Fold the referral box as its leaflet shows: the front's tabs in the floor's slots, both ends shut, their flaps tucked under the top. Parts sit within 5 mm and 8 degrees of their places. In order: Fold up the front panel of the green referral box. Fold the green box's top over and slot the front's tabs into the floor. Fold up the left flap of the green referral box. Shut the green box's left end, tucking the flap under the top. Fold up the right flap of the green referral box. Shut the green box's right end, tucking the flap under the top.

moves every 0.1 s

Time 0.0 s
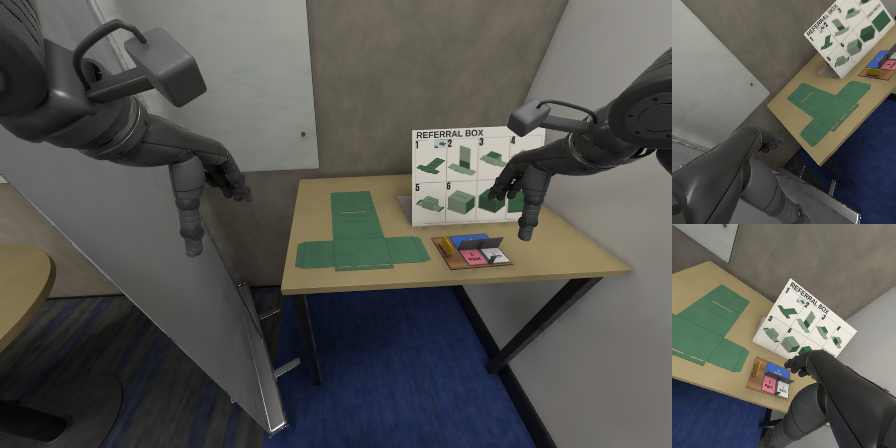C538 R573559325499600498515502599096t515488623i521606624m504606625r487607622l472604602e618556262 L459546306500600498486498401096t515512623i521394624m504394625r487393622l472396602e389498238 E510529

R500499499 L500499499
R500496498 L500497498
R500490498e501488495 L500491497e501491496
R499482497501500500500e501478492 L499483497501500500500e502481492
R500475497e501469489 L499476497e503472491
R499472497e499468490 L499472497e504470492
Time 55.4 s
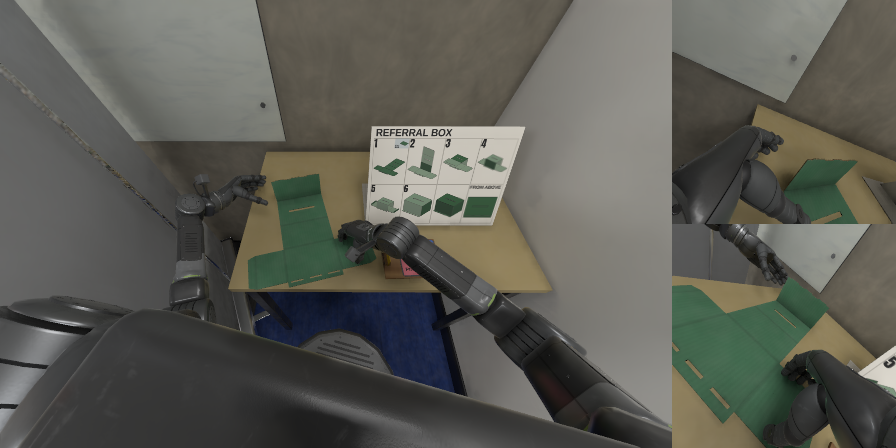C556 R510651326486599493449499586072t514503624i521589625m504589625r487590622l472592608e589613259 L437639374589542520524494403096t516512623i521396625m504397625r488397622l472401605e423625266 E514555

L502500501t499495501i500501500m500502500r500500499l501508503
L507501503498500499500t500489501i500505500m500512500r500506500l500519505
L514503505496500499500t500484501i500509500m500512500r500513500l500525505
L519505507496500499500t500486500i500507499m500512500r500513500
L522506508t500488500i500505498m500512500r500512500l500512500
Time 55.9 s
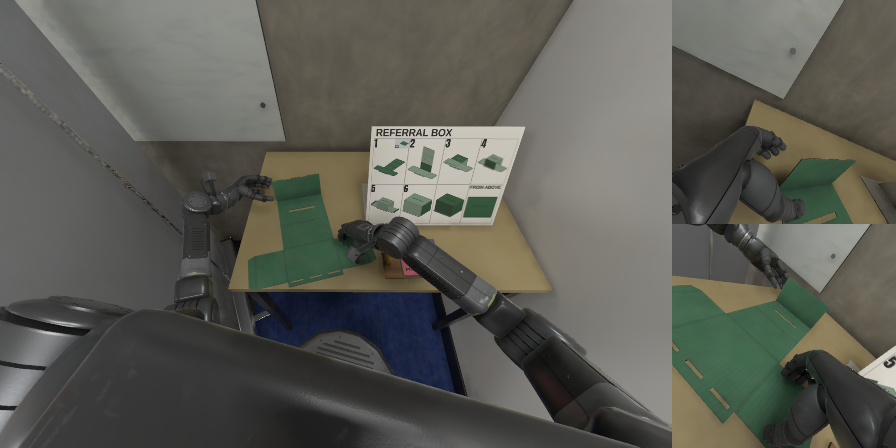C556 R510651326486599493449499586072t514503624i521589625m504589625r487590622l472592608e589613259 L442641376589541518524490403072t515495624i521408626m504410625r488409621l472425609e425625267 E514555

L522506507t500487500i500507499m500512500r500512500l500512500
L521505506t500487500i500511500m500512500r500512500l500512500
L514504504t500489500i500513500m500512500r500512500l500505500
Lt500490500i500512500m500512500r500512500l500504500
L502500501t500491500i500512500m500512500r500512500
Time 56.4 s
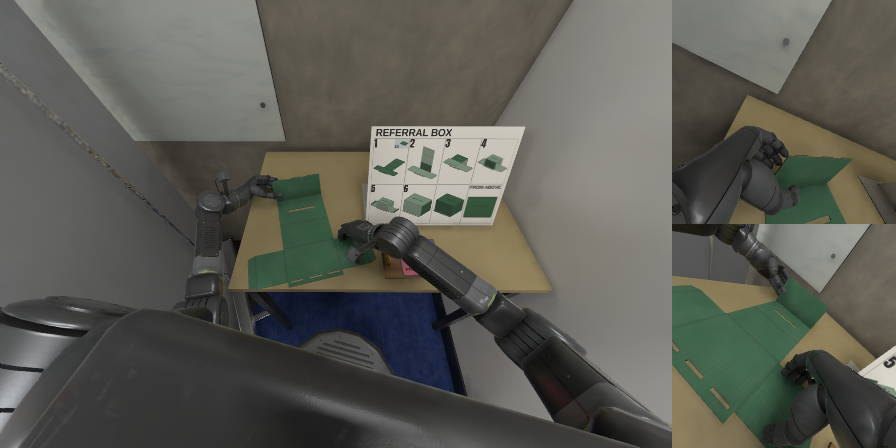C556 R510651326486599493449499586072t514503624i521589625m504589625r487590622l472592608e589613259 L449643378589542518524490403037t515478624i521423625m504429625r488428622l472437609e429626269 E514555

Lt500498500i500505500m500505500r500505500l500504500
Lt500497500i500505500m500505500r500505500l501506500
Lt500497500i500505500m500505500r500505500
L501500501t500496500l500506500
Lt500495500i500505500m500505500r500505500l500505500
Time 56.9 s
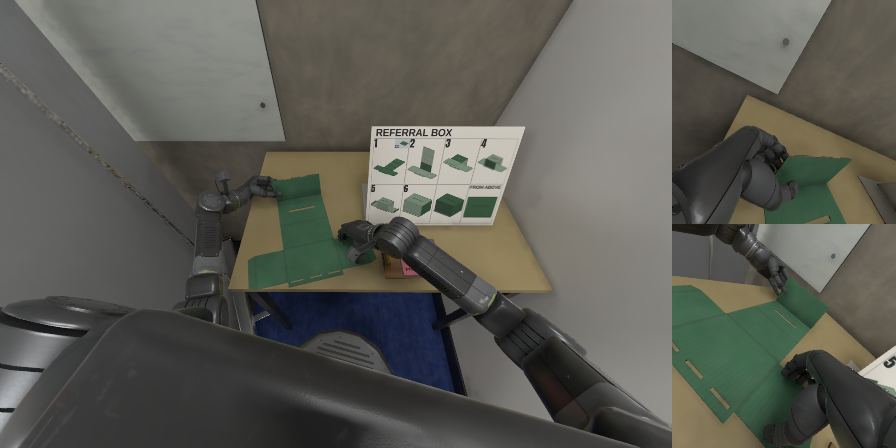C556 R510651326486599493449499586072t514503624i521589625m504589625r487590622l472592608e589613259 L449642378589542518524490403023t515473624i521432625m504438625r488436622l472444609e429626269 E514555

Lt500495500i500505500m500505500r500505500
Lt500495500i500505500m500505500r500505500
Lt500495500i500505500m500505500r500505500
Lt500495500i500505500m500505500r500505500
Lt500495500i500505500m500505500r500505500
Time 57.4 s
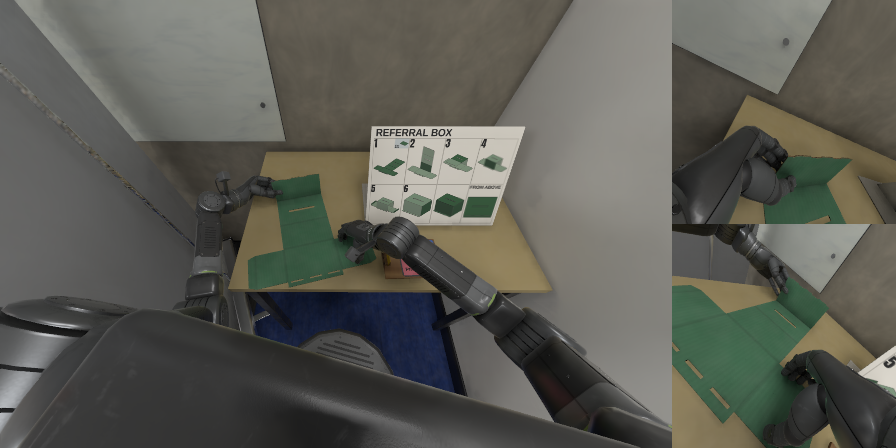C556 R510651326486599493449499586072t514503624i521589625m504589625r487590622l472592608e589613259 L449642378589542518524490403008t516465624i521440626m504446626r488444622l472447609e429626269 E514555

Lt500495500i500506500m500505500r500505500
Lt499495500i500506500r500504500
Lt499495500i500506500m500501500
Lt500496499i500503499m500503499r500503500l500502500
Lt502481492i499509496m500507496r500503499l500504500
